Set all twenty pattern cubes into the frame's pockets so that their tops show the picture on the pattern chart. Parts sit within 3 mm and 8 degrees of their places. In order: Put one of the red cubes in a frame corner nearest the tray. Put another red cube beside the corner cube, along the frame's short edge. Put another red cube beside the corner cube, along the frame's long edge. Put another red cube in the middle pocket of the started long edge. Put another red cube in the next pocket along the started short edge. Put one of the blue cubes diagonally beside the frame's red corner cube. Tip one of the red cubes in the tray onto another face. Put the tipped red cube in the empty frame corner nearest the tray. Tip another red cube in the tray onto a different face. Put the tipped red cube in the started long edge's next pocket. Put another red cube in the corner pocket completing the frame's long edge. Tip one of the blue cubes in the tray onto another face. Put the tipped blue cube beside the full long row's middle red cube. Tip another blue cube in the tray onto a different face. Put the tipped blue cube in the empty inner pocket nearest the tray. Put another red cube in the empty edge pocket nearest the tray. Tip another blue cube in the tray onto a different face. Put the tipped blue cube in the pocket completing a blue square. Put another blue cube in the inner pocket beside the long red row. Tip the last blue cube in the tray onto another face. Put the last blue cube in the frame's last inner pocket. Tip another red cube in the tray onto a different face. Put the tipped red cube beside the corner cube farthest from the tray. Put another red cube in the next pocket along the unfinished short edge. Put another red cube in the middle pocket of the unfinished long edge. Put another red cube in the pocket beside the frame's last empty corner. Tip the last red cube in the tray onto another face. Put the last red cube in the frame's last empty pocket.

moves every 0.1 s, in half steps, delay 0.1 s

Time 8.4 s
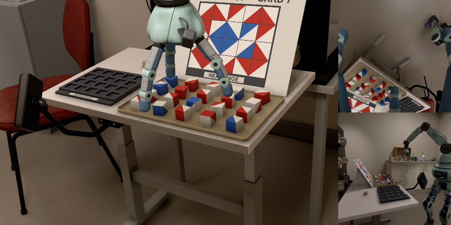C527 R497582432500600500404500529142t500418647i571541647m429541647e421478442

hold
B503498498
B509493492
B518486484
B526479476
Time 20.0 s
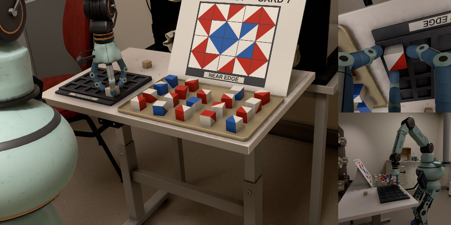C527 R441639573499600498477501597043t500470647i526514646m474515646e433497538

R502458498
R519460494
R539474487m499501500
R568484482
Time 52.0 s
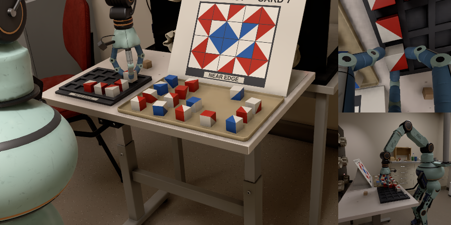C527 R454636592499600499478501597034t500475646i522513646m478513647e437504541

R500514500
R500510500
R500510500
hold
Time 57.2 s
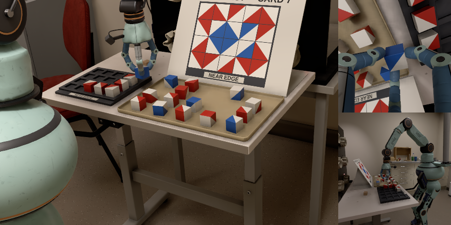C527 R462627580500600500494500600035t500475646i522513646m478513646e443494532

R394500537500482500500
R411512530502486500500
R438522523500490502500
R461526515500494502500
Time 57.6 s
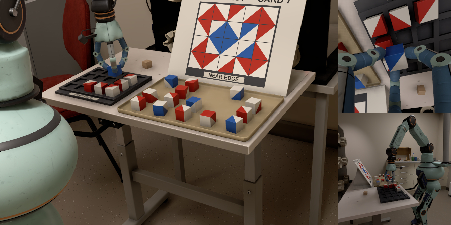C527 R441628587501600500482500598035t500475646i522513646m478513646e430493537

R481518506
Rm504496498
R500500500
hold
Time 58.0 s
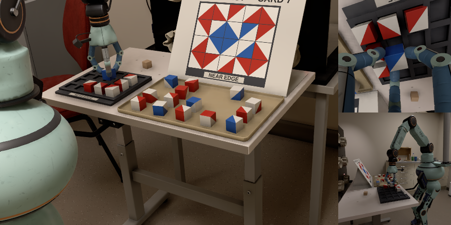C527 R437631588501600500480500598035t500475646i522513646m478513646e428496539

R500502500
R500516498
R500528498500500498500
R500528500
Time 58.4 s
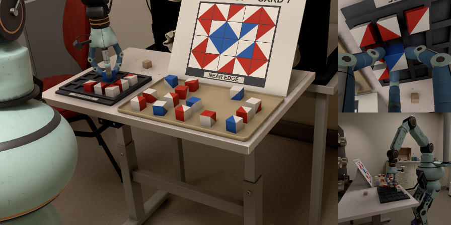C527 R437633588501600500480500598035t500475646i522513646m478512646e428497540

R500522500
R500518500
R500514500
R500512500
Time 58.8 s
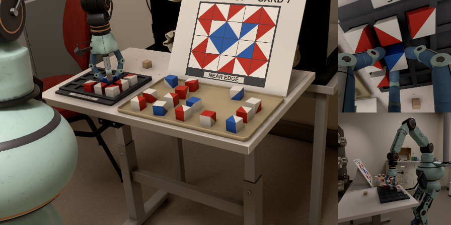C527 R437638588501600500480500598035t500475646i522513646m478512646e429501542

R500510500
hold
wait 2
R500500502t500502499i498498499m503499499
Rt500500501i499500500m501500500
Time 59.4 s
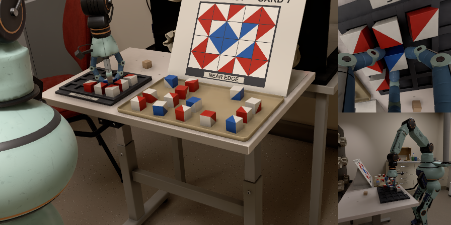C527 R437639588501600500480500598035t500475646i522513646m478512646e429502543

R500500502t500498500i502501500m498501500
Rt500496500i503502500m496502500
Ri503502500
Rm498501500
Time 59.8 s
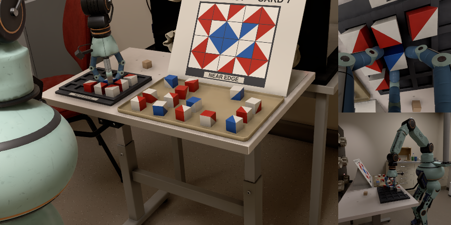C527 R437639589501600500480500598040t500471647i524514646m475514646e429502543

hold
R500496500
R500478500
R502460498
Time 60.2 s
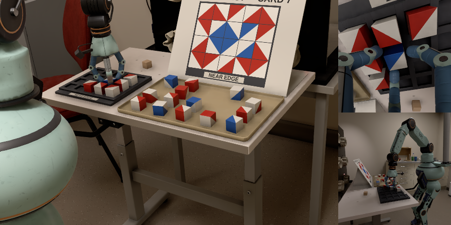C527 R437638589501600500480500598043t500470647i526515647m474515646e429502543

R509464493494494495500i501500500
R520478484487486493500m500501500
R534488475479476488500
R547492464470468481500
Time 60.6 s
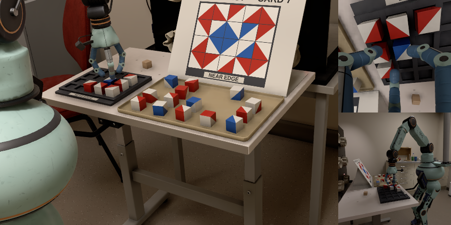C527 R440632586505600494473507596044t500470647i526515647m474515646e428498540

R558494455460462474500t500499500
R563496451453458468500
R565500452449456465500
R563506451447458463500
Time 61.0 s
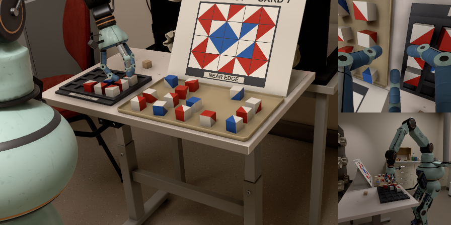C527 R454630576529591470452541577045t500469647i527515647m474516646e428502543

R554510455451462464500
R545512464457468468500
R532512475468478477500
R522512482477486484500
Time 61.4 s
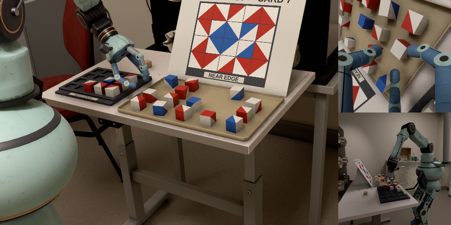C527 R466632566557568454449573545045t500469647i527515647m474516646e425513549

R509508491489494491500
hold
hold
hold
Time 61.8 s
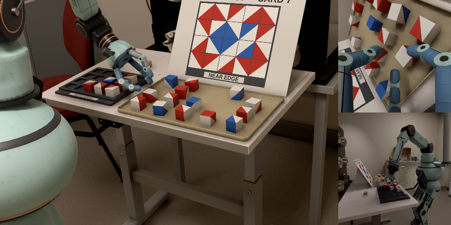C527 R468633565563561452451579537045t500469647i527515647m474516646e425518551

R504518498500498500500
R506536497
R507540495
R504530496
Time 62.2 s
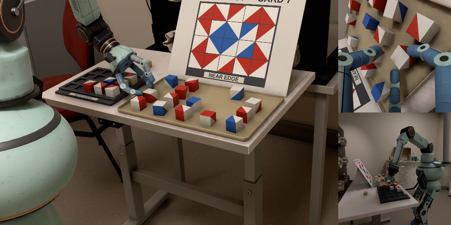C527 R469638564563561453451579537045t500469647i527515647m474516646e425522552

R502516496
R502506498
hold
hold
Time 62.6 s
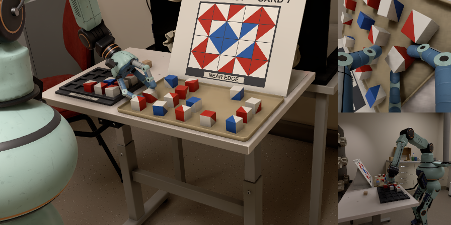C527 R469641564563561453451579537045t500469647i527515647m474516646e426525553

Rt500505500i495498500m504497500
hold
Rt500505500m504497500
Rt500505500i495497500m504497500
Rt500505500i499500500m500501500
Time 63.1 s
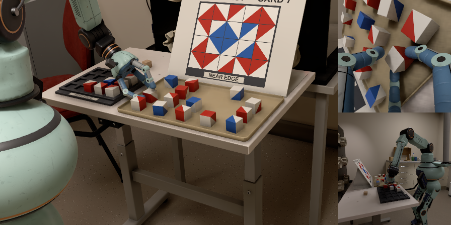C527 R469641564563561453451579537037t500474647i523513647m477513647e426525553

Rt500505500m500501500
Rt500505500i500501499
Rt500505500
Rt500505500
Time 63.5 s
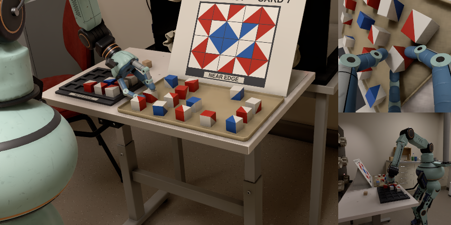C527 R469641564563561453451579537033t500480647i523513647m476513647e426525553

Rt500505500
Rt500505500
Rt500505500
Rt500505500
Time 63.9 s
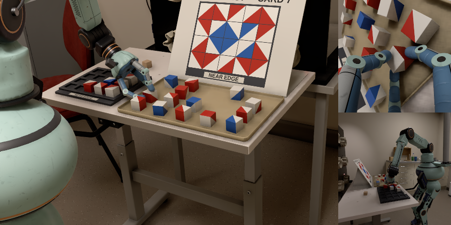C527 R469641564563561453451579537029t500486647i523514647m476513647e426525553

Rt500501499i498499499m504498499
Rt500504497i494496498m508496497
hold
R500498500i494497498
R500488500t500503499i493498498
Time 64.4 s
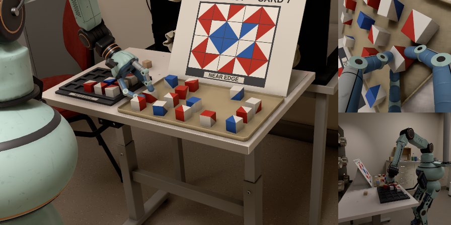C527 R469641564563561453451579537025t500489646i523512646m478513646e426525553

R500480500502500500500
R500480500508502505500
R502486500515502509500
R506490499527506514500
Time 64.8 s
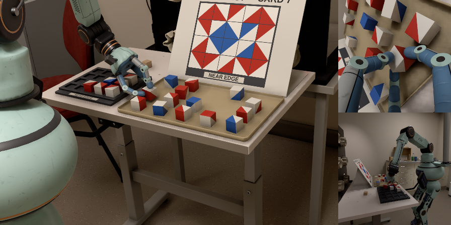C527 R469638564562564454450577539024t500490646i522512646m478512646e426521551

R508494499538510521500
R510494499546512526500
R510494499550516529500m507498498
R510496497551520531500
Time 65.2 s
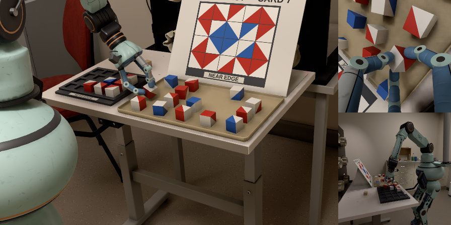C527 R470637564549582470443557560024t500490646i522513646m478512646e432507545

R510500497551524531500
R510502497550526529500t500501500
R510502497549528530500
R510504497549528530500
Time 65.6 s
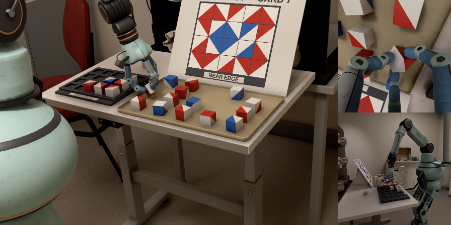C527 R472637564527596497448517584024t500490646i522513646m478512646e442496534

R510508497549530530500
R510512495547530532500
R510512495544530530500m507499498
R507512495540528528500i493499498
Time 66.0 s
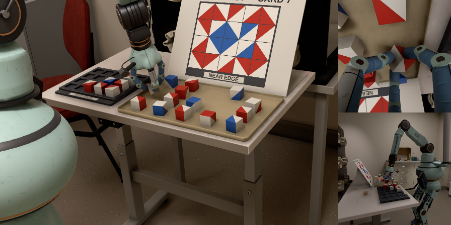C527 R473638565508596529469475592024t500490646i522512646m478512646e453495526

R506512497534524525500
R504512498524516518500
R502512498515510511500
R502516498
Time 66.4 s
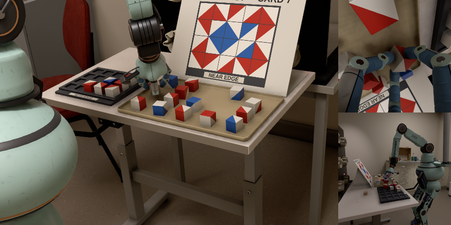C527 R474640565498586550492450586024t500490646i522513646m478512647e462500522

R502518500502500502500
R500514500
hold
hold
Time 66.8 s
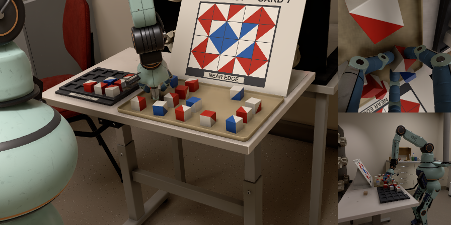C527 R475643565497585553495447585024t500490646i522513646m478513647e465504523

Rt500498500i501501500m499501500
hold
Ri501501500m499501500
Rt500499500i501501500m499501500
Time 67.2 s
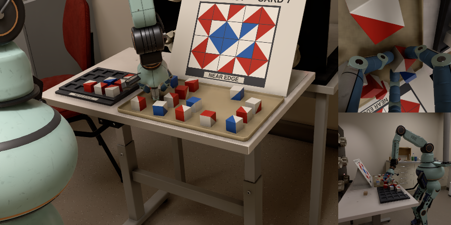C527 R475643565497585553495447585027t500489646i524513647m477513647e465504523

Rm499501500
Ri501501500m499501500
Ri502501499m498501499
Rt500499501i502501500
Ri502501500m498501500
Ri503502500m497501500
Rt500499500
Ri502501500m497501500
R500498500t500488500i497498500m502499500
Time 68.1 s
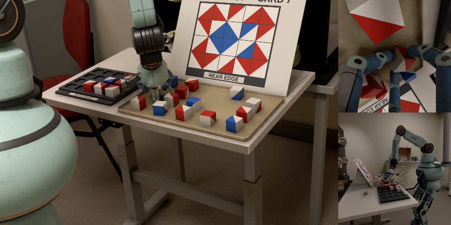C527 R475643565497585553495447585035t500487647i528516646m473516646e465504523

R500482498t500483500i498499501m501499501
R500464496
R500448496
R498444496500502500500
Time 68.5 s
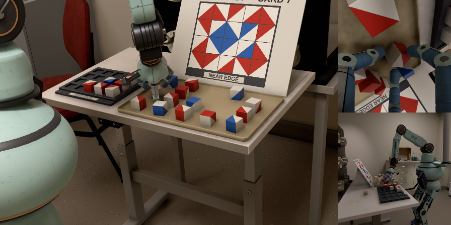C527 R475639565497585553495447585043t500472647i527516647m473515647e463500521

R498464500494506497500
R498488504486512497500
R499500510478522494500
R497504512472530494500
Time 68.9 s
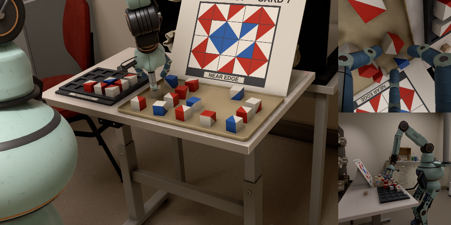C527 R475632564501587549499451587045t500470647i527516647m473515647e458492519

R495506514468540497500
R497506514466548501500
R497506514467552507500
R497506514471554513500
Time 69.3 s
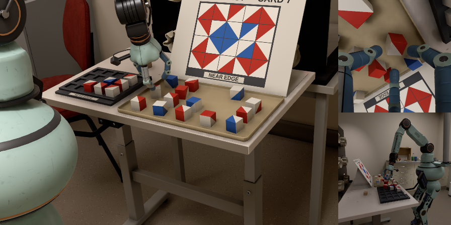C527 R474633566513596526523471593045t500470647i526515647m473515647e449491525

R499506514476552520500
R501506510482546522500
R499506508488534519500
R499504506493522513500
